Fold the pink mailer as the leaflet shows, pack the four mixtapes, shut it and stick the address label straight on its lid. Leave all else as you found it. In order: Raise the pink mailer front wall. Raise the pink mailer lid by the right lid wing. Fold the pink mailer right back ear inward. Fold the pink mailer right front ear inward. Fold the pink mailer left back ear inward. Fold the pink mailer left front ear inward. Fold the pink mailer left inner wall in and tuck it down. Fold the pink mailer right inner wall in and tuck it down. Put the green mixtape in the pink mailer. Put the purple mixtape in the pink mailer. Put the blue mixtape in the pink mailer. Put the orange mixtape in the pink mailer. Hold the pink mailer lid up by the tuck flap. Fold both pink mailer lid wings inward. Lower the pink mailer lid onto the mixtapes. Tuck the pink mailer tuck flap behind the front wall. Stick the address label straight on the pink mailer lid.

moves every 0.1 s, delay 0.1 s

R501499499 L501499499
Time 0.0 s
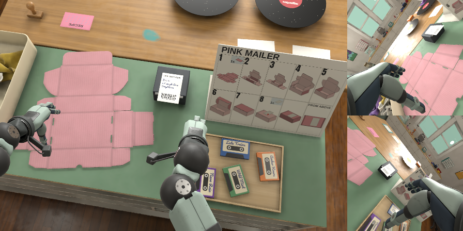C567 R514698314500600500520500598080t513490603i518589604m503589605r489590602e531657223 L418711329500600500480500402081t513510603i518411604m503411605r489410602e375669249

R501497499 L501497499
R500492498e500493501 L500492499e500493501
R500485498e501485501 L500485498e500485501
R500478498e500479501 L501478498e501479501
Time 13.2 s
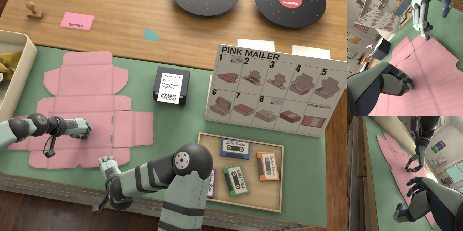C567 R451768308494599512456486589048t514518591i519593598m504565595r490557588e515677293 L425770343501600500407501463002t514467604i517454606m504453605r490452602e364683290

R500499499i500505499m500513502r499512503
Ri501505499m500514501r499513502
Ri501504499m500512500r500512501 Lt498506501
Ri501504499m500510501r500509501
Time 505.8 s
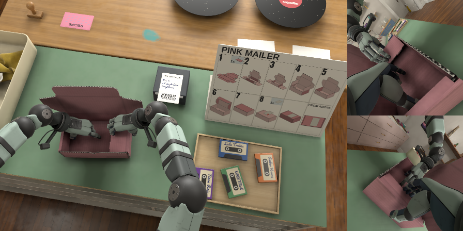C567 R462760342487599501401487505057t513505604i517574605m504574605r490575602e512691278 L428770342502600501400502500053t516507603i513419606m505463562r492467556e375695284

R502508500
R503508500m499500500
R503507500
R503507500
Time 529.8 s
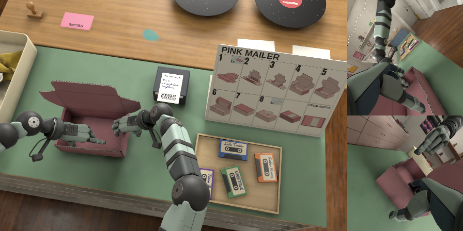C567 R465762342486599501401486506066t512500605i518579605m503579605r489579602e514692278 L432743327516599502402516492061t513511603i513411604m505463562r492467556e357674271

R501473498500503498500 L457493497500489499500
R504470497499503498500 L455495498500488499500
R510469495500500497500 L453496498500487499500
R516471494500498497500 L454496497500487500500
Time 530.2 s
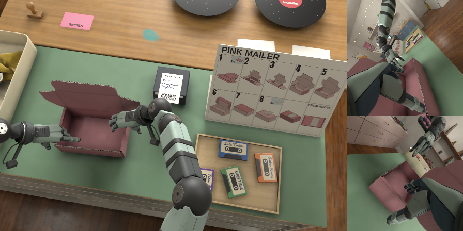C567 R466750342489599500401489510075t512495605i518583605m503582605r489583602e515683274 L413740326517598505405518475061t513511603i513411604m505463562r492467556e344673262

R520476493500496497500 L463497498500489500500
R521481494500496498500 L473498500500491500500
R513490496 L486500500
R505497498
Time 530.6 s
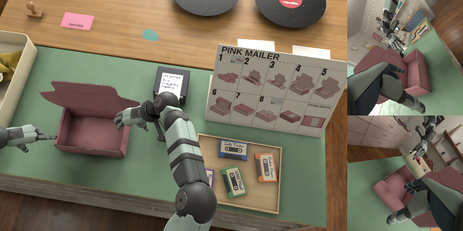C567 R474741340493600500400493505075t512495605i518583605m503582605r489583602e517679271 L399739326517598508410518461061t513511603i513411604m505463562r492467556e337672255

hold
hold
hold
hold
R500499498 L501499499
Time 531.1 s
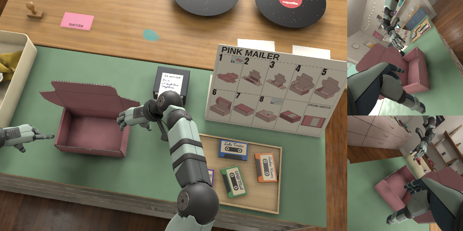C567 R474741339493600500400493505075t512495605i518583605m503582605r489583602e517679271 L399739326516598507410518461061t513511603i513411604m505463562r492467556e337672255

R500498497
hold
hold
hold
R511500494500499499500
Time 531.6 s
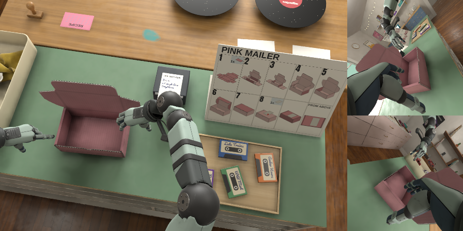C567 R474740339493600500400493505075t512495605i518583605m503582605r489583602e517678271 L399739326516598507410518461061t513511603i513411604m505463562r492467556e337672255

R523500489500498499500
R537501484500496499500 L501499499
R545503480500496499500
R550505478500496499500
